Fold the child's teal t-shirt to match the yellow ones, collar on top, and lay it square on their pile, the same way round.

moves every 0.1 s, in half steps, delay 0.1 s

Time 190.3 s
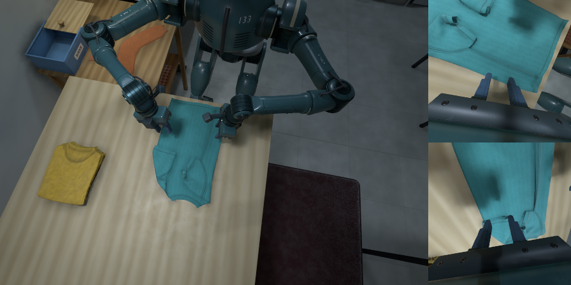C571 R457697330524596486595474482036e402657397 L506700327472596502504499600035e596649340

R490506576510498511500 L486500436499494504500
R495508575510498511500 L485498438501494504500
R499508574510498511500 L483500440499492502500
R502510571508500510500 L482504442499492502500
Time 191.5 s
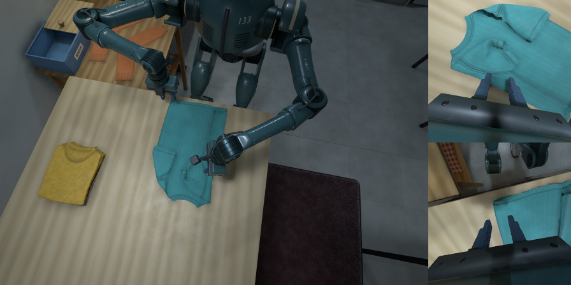C571 R458705368508600498598492482036e392657412 L495705296469595500493498600035e577654337

R502506515 L493506488
R502504509502500501500 L496504493
hold
L501500498
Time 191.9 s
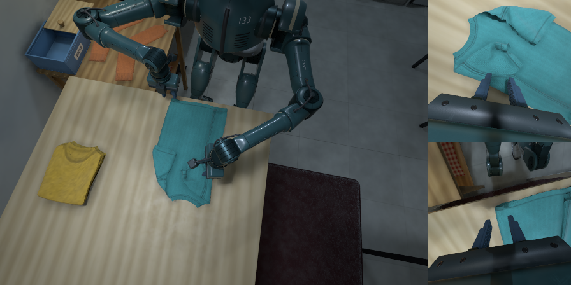C571 R458706371507600499598493481036e392657413 L494706294470595499492499600035e574655336

hold
hold
L498506501499498502503
L494512500
L489522501501496502496
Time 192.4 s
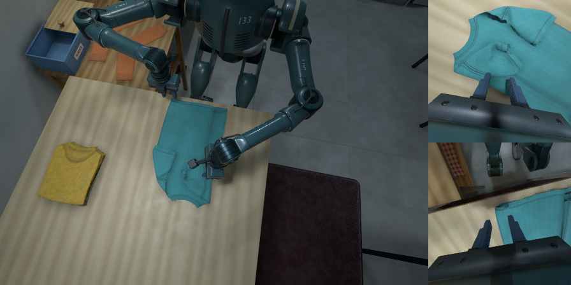C571 R459706371507600500598493481036e392657413 L494707294469595498492499600038e574655336

R500502500 L485526500501496504500e496506501
L483528502499494504500
L481526503499494504500
L478528505499496502500
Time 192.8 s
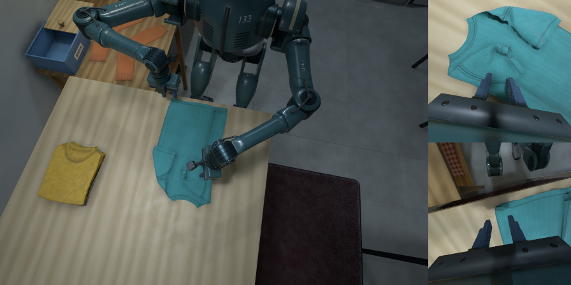C571 R459706371507600499598493481036e392657413 L491712294467594497488499599034e573656336

L479522503499496502500
L476518504
L474516506
L476510506
